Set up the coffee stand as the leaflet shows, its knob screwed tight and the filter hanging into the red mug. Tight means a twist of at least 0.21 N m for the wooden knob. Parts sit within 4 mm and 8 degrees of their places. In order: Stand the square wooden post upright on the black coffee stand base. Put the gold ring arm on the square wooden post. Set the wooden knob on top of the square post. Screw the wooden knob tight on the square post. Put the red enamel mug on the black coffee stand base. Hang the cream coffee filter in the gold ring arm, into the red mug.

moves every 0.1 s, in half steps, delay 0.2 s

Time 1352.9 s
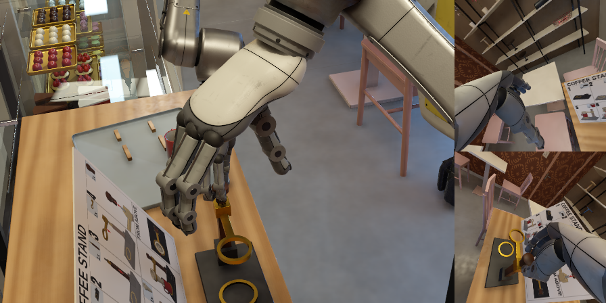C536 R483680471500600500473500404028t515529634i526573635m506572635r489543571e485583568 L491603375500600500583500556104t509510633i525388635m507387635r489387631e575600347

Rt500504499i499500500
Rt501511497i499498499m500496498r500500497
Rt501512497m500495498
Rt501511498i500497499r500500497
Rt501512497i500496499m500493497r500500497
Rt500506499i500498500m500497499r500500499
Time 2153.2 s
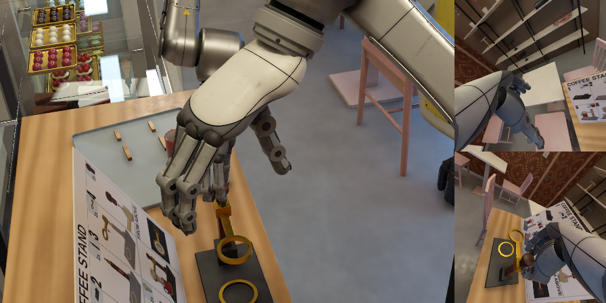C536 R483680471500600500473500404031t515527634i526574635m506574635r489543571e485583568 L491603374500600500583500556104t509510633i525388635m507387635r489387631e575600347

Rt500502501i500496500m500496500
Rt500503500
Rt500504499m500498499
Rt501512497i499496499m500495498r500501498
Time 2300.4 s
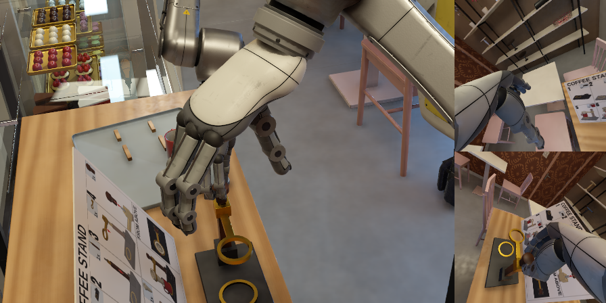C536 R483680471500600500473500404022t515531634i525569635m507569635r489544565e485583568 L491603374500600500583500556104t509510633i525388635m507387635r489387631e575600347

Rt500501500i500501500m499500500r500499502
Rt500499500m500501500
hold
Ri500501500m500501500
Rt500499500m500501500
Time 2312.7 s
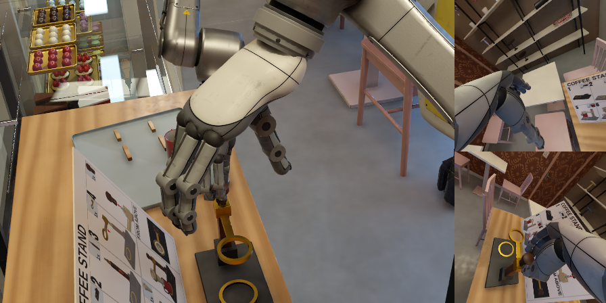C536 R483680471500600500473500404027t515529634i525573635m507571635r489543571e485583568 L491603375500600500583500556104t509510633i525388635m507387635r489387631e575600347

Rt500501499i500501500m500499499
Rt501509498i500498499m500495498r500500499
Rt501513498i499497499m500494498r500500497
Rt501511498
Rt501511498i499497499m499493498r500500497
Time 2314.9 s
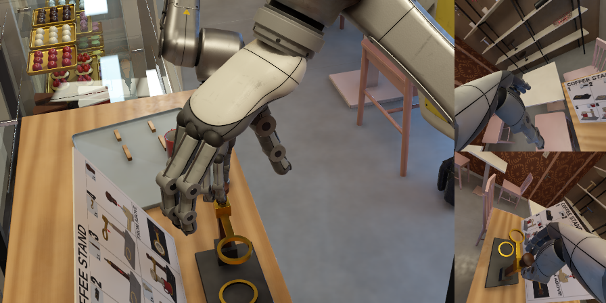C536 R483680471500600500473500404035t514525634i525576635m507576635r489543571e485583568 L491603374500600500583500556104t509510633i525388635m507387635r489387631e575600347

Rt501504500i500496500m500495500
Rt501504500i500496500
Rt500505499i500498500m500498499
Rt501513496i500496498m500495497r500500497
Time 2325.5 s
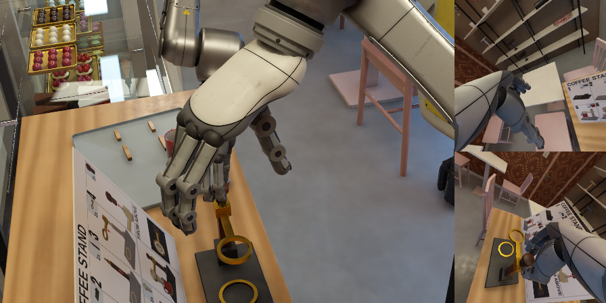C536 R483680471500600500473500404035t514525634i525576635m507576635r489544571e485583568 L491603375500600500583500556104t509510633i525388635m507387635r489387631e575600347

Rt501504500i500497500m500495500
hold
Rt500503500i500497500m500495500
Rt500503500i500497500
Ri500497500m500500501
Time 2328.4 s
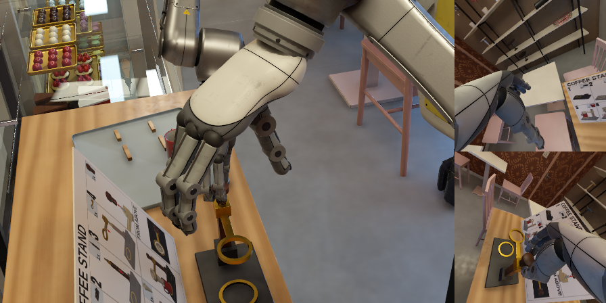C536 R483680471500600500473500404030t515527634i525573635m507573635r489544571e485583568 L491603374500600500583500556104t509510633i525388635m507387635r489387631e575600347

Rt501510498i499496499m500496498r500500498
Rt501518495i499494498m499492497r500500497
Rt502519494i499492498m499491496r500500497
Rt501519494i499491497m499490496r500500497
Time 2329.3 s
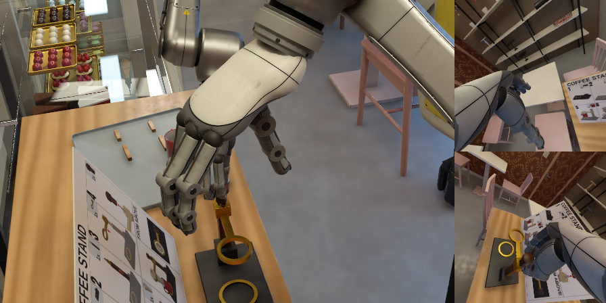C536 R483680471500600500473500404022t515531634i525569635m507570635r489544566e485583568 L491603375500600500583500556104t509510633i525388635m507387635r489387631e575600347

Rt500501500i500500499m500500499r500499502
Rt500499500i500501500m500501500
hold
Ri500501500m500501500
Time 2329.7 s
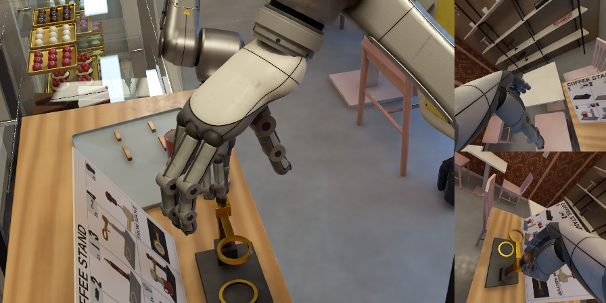C536 R483680471500600500473500404024t515530634i526570635m507570635r489544565e485583568 L491603374500600500583500556104t509510633i525388635m507387635r489387631e575600347

Rt500499500i500501500m500501500
Rt499496500i500504500m500505500
Ri500503500m500504500
hold
Ri500502500m500501500r500500503
Rm500501500r500500504
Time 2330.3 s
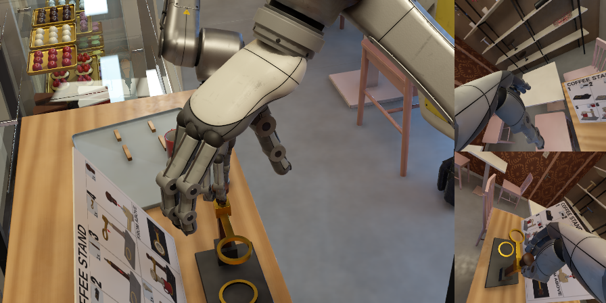C536 R483680471500600500473500404033t514526634i525574635m507575635r489544566e485583568 L491603374500600500583500556104t509510633i525388635m507387635r489387631e575600347

Rr500500504
Rr500500503
Ri500501500
Rt501504500i500498500m500497500
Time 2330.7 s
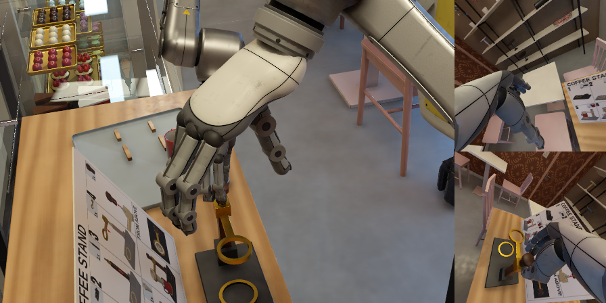C536 R483680471500600500473500404035t514525634i525576635m507576635r489544570e485583568 L491603375500600500583500556104t509510633i525388635m507387635r489387631e575600347

Rt501505500i500496500m500495500
Rt501505500
Rt501504500i500496500m500495500
Rt500499500i500496500
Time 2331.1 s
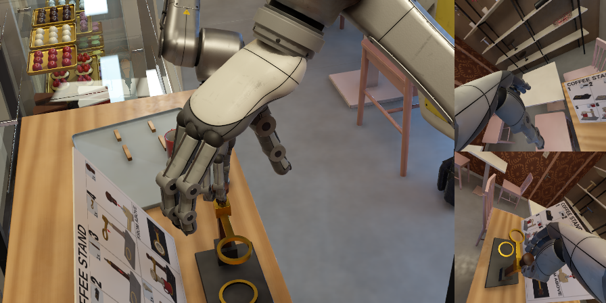C536 R483680471500600500473500404027t515529634i525573635m507572635r489544571e485583568 L491603375500600500583500556104t509510633i525388635m507387635r489387631e575600347

Rt500503499i499500500m500499499
Rt501513497i499497499m500495498r500500498
Rt502522493i499493497m500492496r500500497
Rt502524492i499491497m500490496r500500497
Rt501516495i500493498m500492497r500500497
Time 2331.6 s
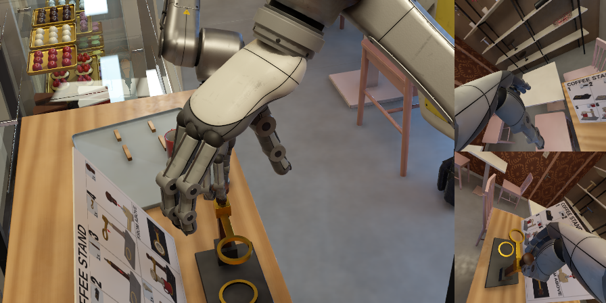C536 R483680471500600500473500404024t515530634i525571635m507570635r489544571e485583568 L491603374500600500583500556104t509510633i525388635m507387635r489387631e575600347

Rt501515496r500500497
Rt501515496r500500497
Rt501515496i499494499r500501497
Rt500508498i499497499m500496499r500500499
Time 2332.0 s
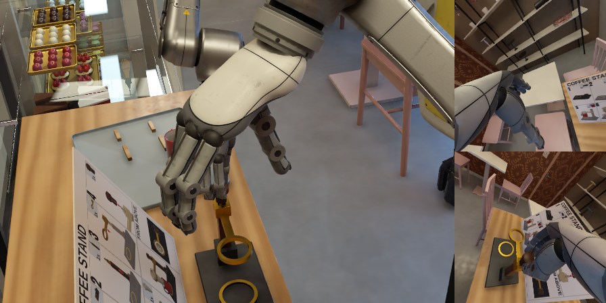C536 R483680471500600500473500404022t516532634i526570634m507570635r489544566e485583568 L491603375500600500583500556104t509510633i525388635m507387635r489387631e575600347

Rt500501500i500501500m500500501r500500502
Rt500499500m500501500
Ri500501500
Ri500501500m500501499
Rt500500499i500502500m500502500
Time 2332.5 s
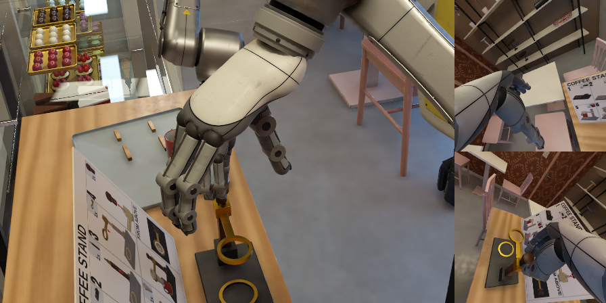C536 R483680471500600500473500404026t515529634i526571635m507571635r489544566e485583568 L491603374500600500583500556104t509510633i525388635m507387635r489387631e575600347

Rt500497500i500503500m500504500
Ri500502500
Rt500498500
Rt500498500i500501500m500501500r500500502
Ri500502500m500501500r500500503
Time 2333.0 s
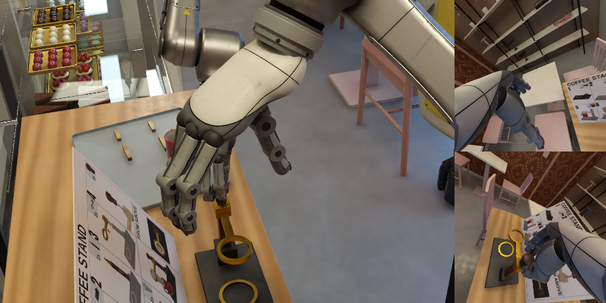C536 R483680471500600500473500404032t515526634i526574635m507575635r489544567e485583568 L491603374500600500583500556104t509510633i525388635m507387635r489387631e575600347

Rr500500504
Rt500499500
Ri500501501
Rt500503501i500499501m500497501
Rt501504500i500497500m500496500
Rt501505500i500495500m500496500
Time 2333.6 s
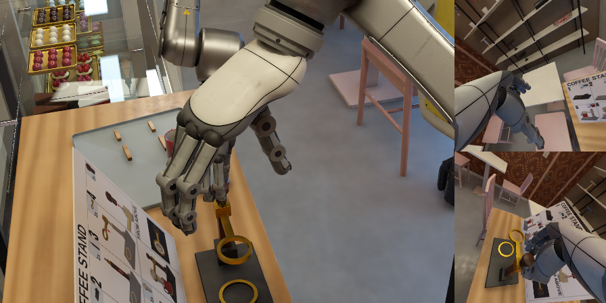C536 R483680471500600500473500404035t514525634i526576635m507576635r489544571e485583568 L491603375500600500583500556104t509510633i525388635m507387635r489387631e575600347

Rt501505500i500495500m500495500
Ri500496500
Rt500504499i499499499m500499499
Rt501513496i499496498m500495497r500500498
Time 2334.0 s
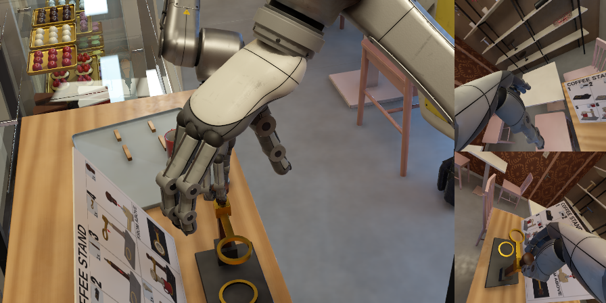C536 R483680471500600500473500404025t515530634i526571635m507571635r489544571e485583568 L491603375500600500583500556104t509510633i525388635m507387635r489387631e575600347

Rt502520493i499493497m499492496r500500497
Rt502520494i499492498m499491497r500500497
Rt501513496i499495499m500494498r500500497
Rt500513496m500494498r500500497
Rt500513496r500500497
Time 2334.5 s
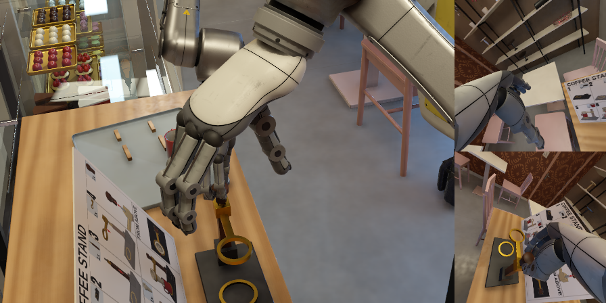C536 R483680471500600500473500404022t516532634i525570635m506570635r489544567e485583568 L491603375500600500583500556104t509510633i525388635m507387635r489387631e575600347

Rt500514496r500501497
Rt500507498i500497499m500497499r500500499
Rt500501500i501500500m501500500r500500502
Rt500499500i500501500m500501500
Rm500501500
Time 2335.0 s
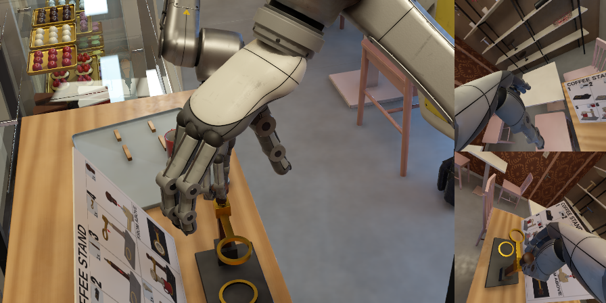C536 R483680471500600500473500404023t515532634i525570635m506570635r489545564e485583568 L491603375500600500583500556104t509510633i525388635m507387635r489387631e575600347

Rt500500499i499502500m500501500
Rt500499500m500502500
Rt500497500i500503500m500504500
Rm500503500
hold
Rt500498500i500502500m500501500r500499502
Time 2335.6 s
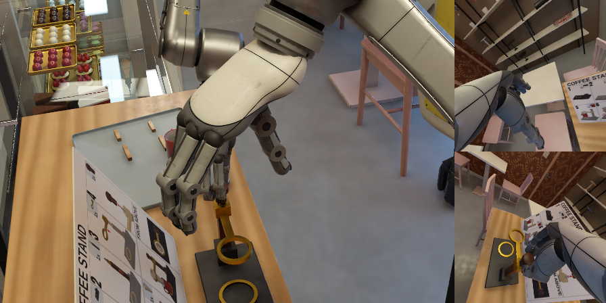C536 R483680471500600500473500404029t515528634i525573635m507573635r489544566e485583568 L491603374500600500583500556104t509510633i525388635m507387635r489387631e575600347

Rr500499504
Rm500501500
Rr500500503
Ri500501501
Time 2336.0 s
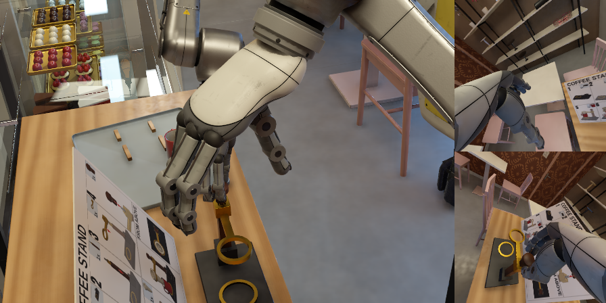C536 R483680471500600500473500404034t515526634i525576635m507576635r489543569e485583568 L491603374500600500583500556104t509510633i525388635m507387635r489387631e575600347

Rt500503501i500499501m500497501
Rt501504500i500497500m500496500
Rt501504500i500495500m500495500
Rt501505500i500495500m500495500
Ri500496500
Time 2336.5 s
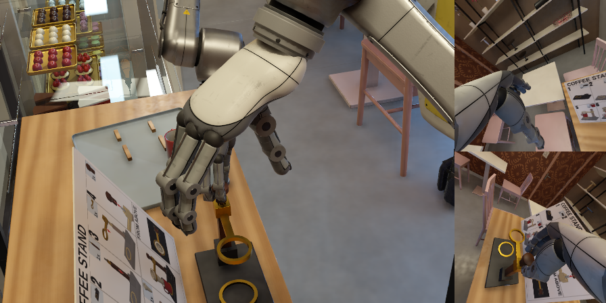C536 R483680471500600500473500404029t515528634i525574635m507573635r489543571e485583568 L491603374500600500583500556104t509510633i525388635m507387635r489387631e575600347

Rt500504499i500499499m500499499
Rt501511497i500496499m500495498r500501497
Rt501518494i499493498m500492496r500500497
Rt501518495r500500497
Rt501514496i499495498m500493497r500500497
Rt500513496r500500497
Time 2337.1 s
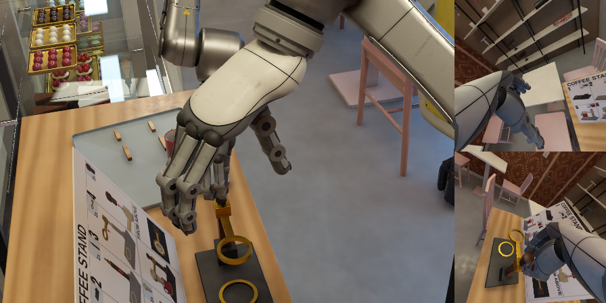C536 R483680471500600500473500404023t515531634i526570635m507570635r489544569e485583568 L491603375500600500583500556104t509510633i525388635m507387635r489387631e575600347

Rt500512497r500500497
Rt500513496r500501497
Rt500507499i500498500m500497499r500500499
Rt500501500i500500501m500500501r500500502
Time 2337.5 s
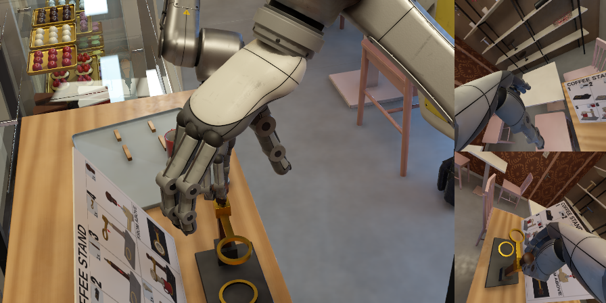C536 R483680471500600500473500404023t515531634i525570634m507570635r489544565e485583568 L491603375500600500583500556104t509510633i525388635m507387635r489387631e575600347

Rt500499500i500501500m500501500
hold
Rt500500499i500501499m500501499
Rt500499500i500502500m500501500
Rt500497500i500504500m500504500
Ri500502500
Ri500501500
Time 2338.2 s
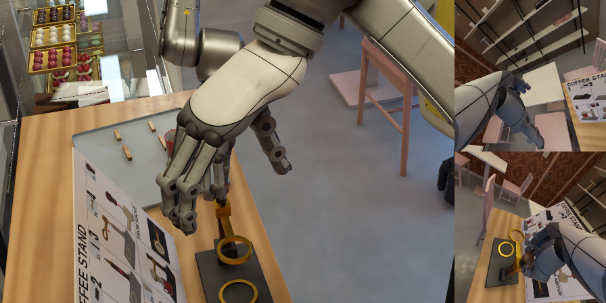C536 R483680471500600500473500404027t515529634i526571634m507572635r489544566e485583568 L491603374500600500583500556104t509510633i525388635m507387635r489387631e575600347

Rt500498500i500501500r500500502
Ri500502501m500501500r500499504
hold
Rr500500503
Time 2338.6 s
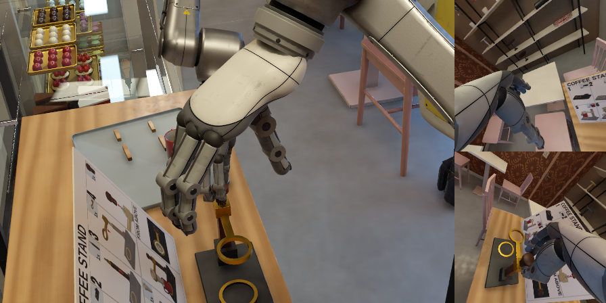C536 R483680471500600500473500404034t515526634i526575635m507576635r489544568e485583568 L491603374500600500583500556104t509510633i525388635m507387635r489387631e575600347

Ri500501500
Rt500503500i500496500m500497500
Rt501504500i500495500m500496500
Ri500495500m500496500
Rt501503500i500496500m500496500
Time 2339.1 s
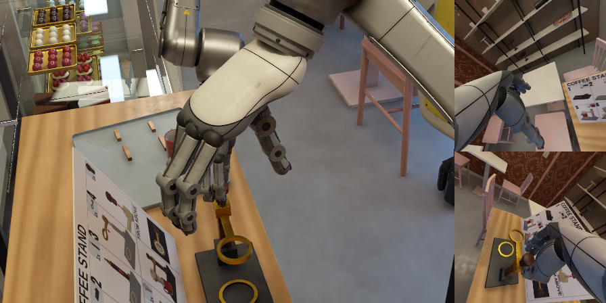C536 R483680471500600500473500404030t515527634i526573636m507574635r489544571e485583568 L491603374500600500583500556104t509510633i525388635m507387635r489387631e575600347

Rt500503500i500497500m500496500
Rt500499500i500499500m500499500
Rt500508498i499496499m500497499r500500499
Rt501517495i499492497m499494497r500500497
Rt502523493i498489496m499490496
Rt502522493r500500497
Rt502522493i498488496m500490496r500500497
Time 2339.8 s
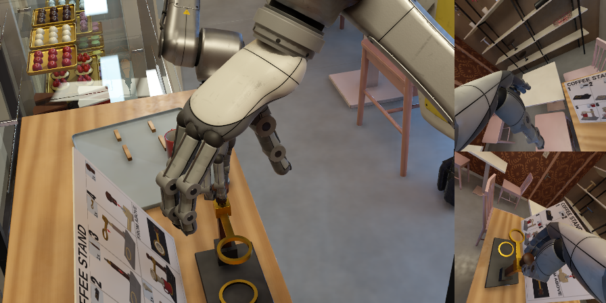C536 R483680471500600500473500404023t515531633i525569635m507570634r489544569e485583568 L491603374500600500583500556104t509510633i525388635m507387635r489387631e575600347

Rt501522493i499488497r500500497
Rt501522493r500500497
Rt501521493m500491497r500501497
Rt501520494i498490497m500492497r500501497
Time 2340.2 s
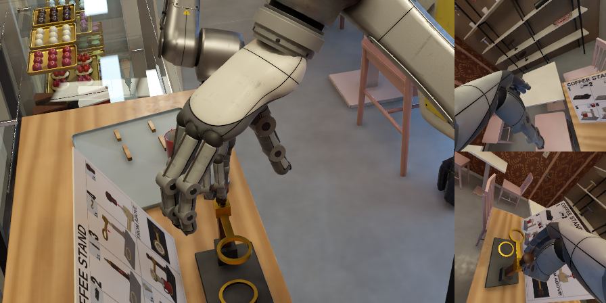C536 R483680471500600500473500404022t515531633i526568635m507569634r489544566e485583568 L491603375500600500583500556104t509510633i525388635m507387635r489387631e575600347

Rt500510498i499495499m500496499r500500499
Rt500501500i499500500m499500500r500499502
Rt500499500i500501500m500501500
hold
Ri500501500m500501500
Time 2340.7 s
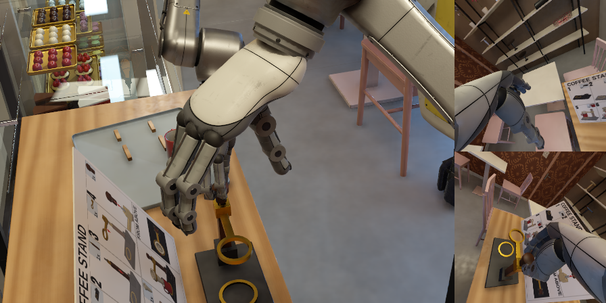C536 R483680471500600500473500404024t515530634i526569636m506570635r489544564e485583568 L491603374500600500583500556104t509510633i525388635m507387635r489387631e575600347

Rt500500499i500501500
Rt499496500i500505500m500505500
Rt499495500i500506500m500505500r500500503
Rr500500505
Rt500498500
Rr500500503
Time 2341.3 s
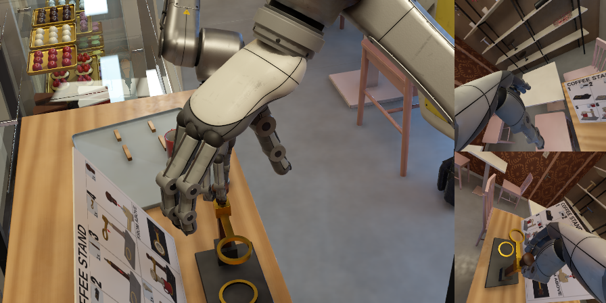C536 R483680471500600500473500404034t514525634i526575636m507576635r489543567e485583568 L491603374500600500583500556104t509510633i525388635m507387635r489387631e575600347

hold
Rr500500501
hold
Rt500502501i500495500m500497501
Rt501504501i500494500m500496501
Ri500494499m500495500
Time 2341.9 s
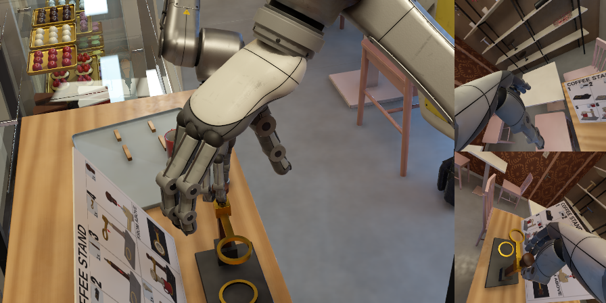C536 R483680471500600500473500404036t514524634i526576636m506576635r489543571e485583568 L491603374500600500583500556104t509510633i525388635m507387635r489387631e575600347

Rt501505500i500496500m500495500
Rt500503499m500498499
Rt501510497i499495499m500496498r500500499
Rt502518495i498491497m500492497r500500497
Rt502521493i498489496m500490496
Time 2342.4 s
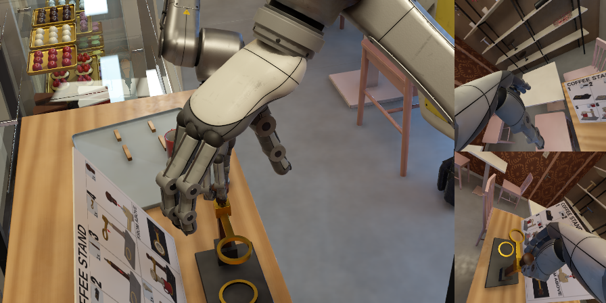C536 R483680471500600500473500404023t515530634i526569636m506570635r489544570e485583568 L491603374500600500583500556104t509510633i525388635m507387635r489387631e575600347

Rt502520494r500500497
Rt501520494i499489497r500500497
Rt501519494r500500497
Rt501519495i498490497m500492497r500500497
Rt501517495i498491497r500501497
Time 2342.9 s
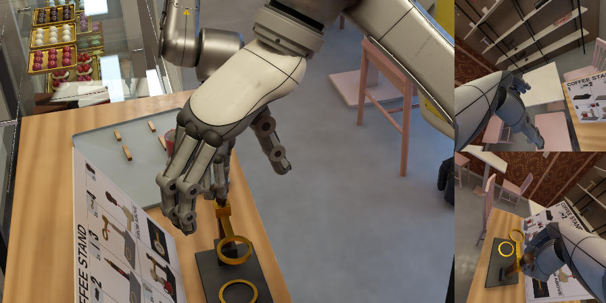C536 R483680471500600500473500404022t515531634i526568635m507569635r489544566e485583568 L491603375500600500583500556104t509510633i525388635m507387635r489387631e575600347

Rt500509498i499495499m500496499r500500499
Rt500500499i501500500m499500500r500500502
Rt500499500m500501500
Ri500501500
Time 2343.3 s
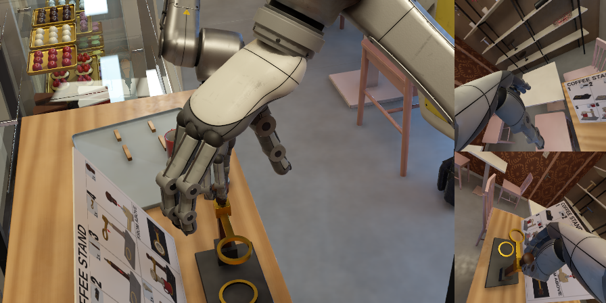C536 R483680471500600500473500404022t515531634i526569636m507570635r489544564e485583568 L491603375500600500583500556104t509510633i525388635m507387635r489387631e575600347

Rt500499500m500501500
Ri500502500m500501500
Rt499496500i500505500m500505500
Ri500506500m500505500r500500503
Ri499505500r500500504
Rr500500504
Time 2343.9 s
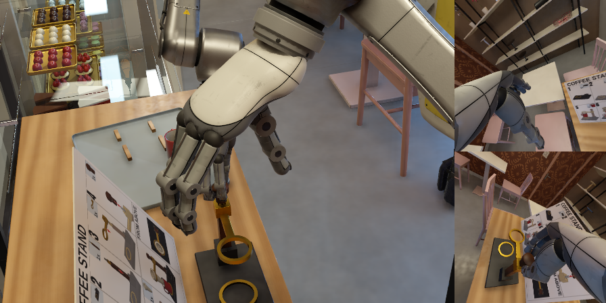C536 R483680471500600500473500404031t515527634i526573636m507574635r489544566e485583568 L491603374500600500583500556104t509510633i525388635m507387635r489387631e575600347

hold
Rr500500502
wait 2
Rt501503500i500496500m500497500
Rt501505500i500494500m500496500
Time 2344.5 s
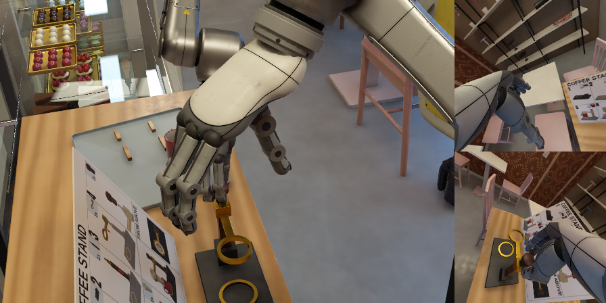C536 R483680471500600500473500404036t514525634i526576636m506576635r489544571e485583568 L491603374500600500583500556104t509510633i525388635m507387635r489387631e575600347

Ri500494500m500496500
Rt501504500i500495499m500496500
Rt501503500m500496500
Rt500503499i500497499m500499499
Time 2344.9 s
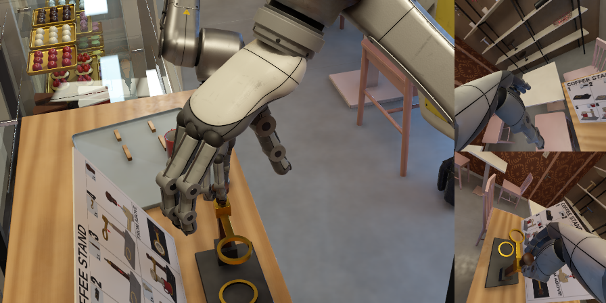C536 R483680471500600500473500404027t515529634i526571636m506572635r489544571e485583568 L491603375500600500583500556104t509510633i525388635m507387635r489387631e575600347

Rt501511497i499494499m500496498r500500497
Rt502519495i498490498m500493497
Rt502520494i498490497m500492497r500500497
Rt502521494i498488497m500491497r500500497
Rt501520494r500500497
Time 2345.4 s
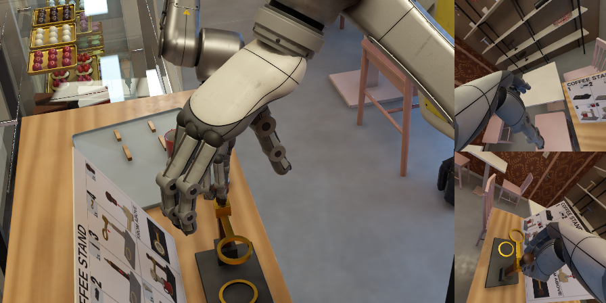C536 R483680471500600500473500404022t515531634i525569635m507570634r489544569e485583568 L491603375500600500583500556104t509510633i525388635m507387635r489387631e575600347

Rt501519494r500500497
Rt501518495i499490497m500492498r500500497
Rt501509498i499495499m500496499r500500499
Rt500501500i499500500m500500499r500500502
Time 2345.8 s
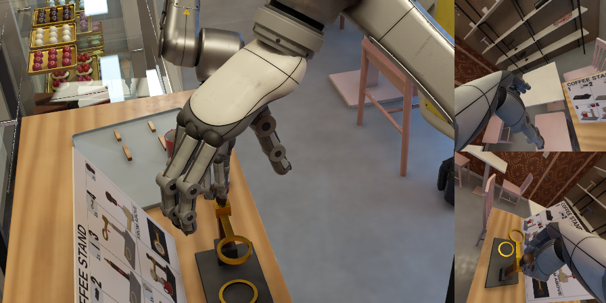C536 R483680471500600500473500404022t515531634i525568636m507569635r489544565e485583568 L491603374500600500583500556104t509510633i525388635m507387635r489387631e575600347

Rt500499500i500501500m500501500
Ri500501500
Ri500501500m500501500
Rt500499500i500501500m500501500
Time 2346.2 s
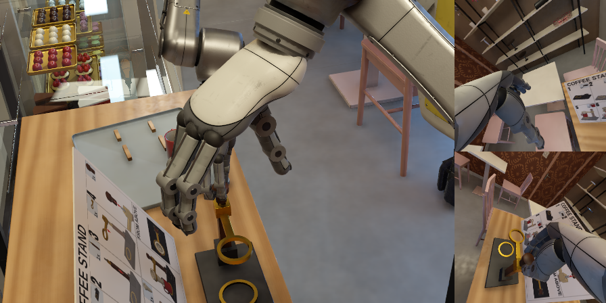C536 R483680471500600500473500404025t515529634i526570636m507571635r489544567e485583568 L491603374500600500583500556104t509510633i525388635m507387635r489387631e575600347

Rt499496500i500505500m500505500
Rt499494500i500507499m500506500r500500502
Rt499496500r500500503
Rt500499500i500503500m500502500r500500503
Rr500500503
hold
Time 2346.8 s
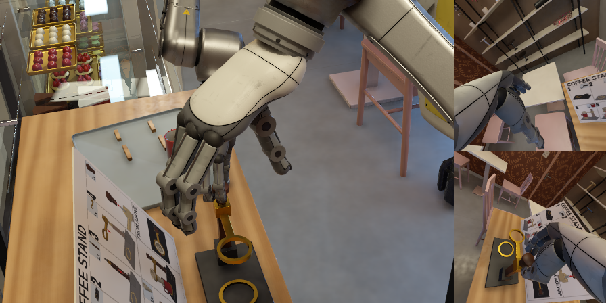C536 R483680471500600500473500404037t514524634i525577635m507577635r489544569e485583568 L491603374500600500583500556104t509510633i525388635m507387635r489387631e575600347

Ri500499500
hold
Rt501503500i500495499m500497500
Rt501505500i500494499m500496500
Ri500495500m500496500
Rt501504500i500496500m500496500
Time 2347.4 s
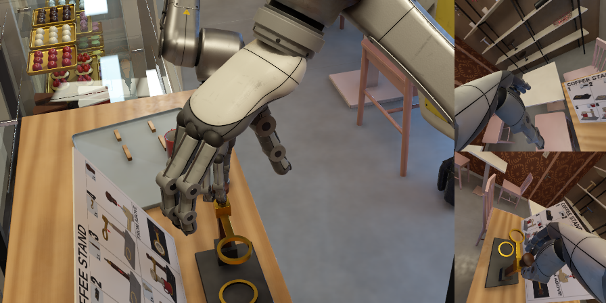C536 R483680471500600500473500404031t515527634i525573635m507575635r489544571e485583568 L491603374500600500583500556104t509510633i525388635m507387635r489387631e575600347

Rt501504500m500496500
Rt500501500i500499500m500501500
Rt501510498i499496499m500497499r500500498
Rt502519494i499492497m500493497r500500497
Rt502523492i499489496m500490496r500500497
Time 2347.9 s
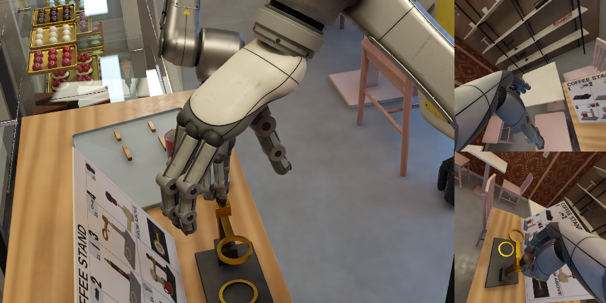C536 R483680471500600500473500404026t515529634i526570635m507572635r489544571e485583568 L491603375500600500583500556104t509510633i525388635m507387635r489387631e575600347

Rt502521493r500500497
Rt502522493i498488497m499490497r500500497
Rt502522493r500500497
Rt502522493r500500497
Rt502521493r500501497
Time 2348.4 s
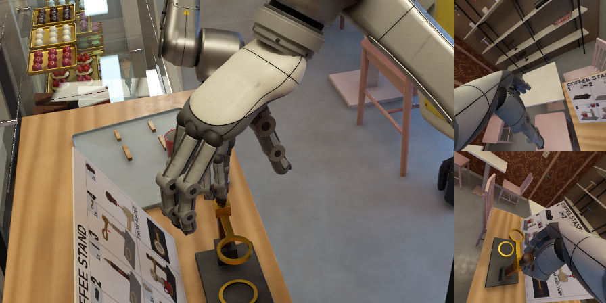C536 R483680471500600500473500404022t516532634i526569635m507570634r489544567e485583568 L491603375500600500583500556104t509510633i525388635m507387635r489387631e575600347

Rt501519494i499490497m500492497r500501497
Rt501510498i499495499m500496499r500500499
Rt500501500i499500500m500499500r500499502
Rt500499500i500501500m500501500
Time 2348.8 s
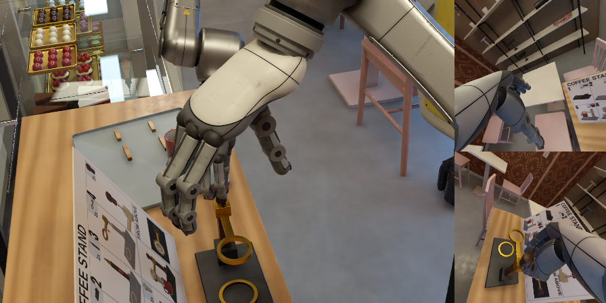C536 R483680471500600500473500404022t515531634i526569635m506570635r489544563e485583568 L491603375500600500583500556104t509510633i525388635m507387635r489387631e575600347

hold
Ri500501500m500501500
Rt500500499i500501500m500501500
Rt499496500i500505500m500506500
Rt499495500i500505500r500500503
Rr500500505
Rt500498500i500502500r500500505
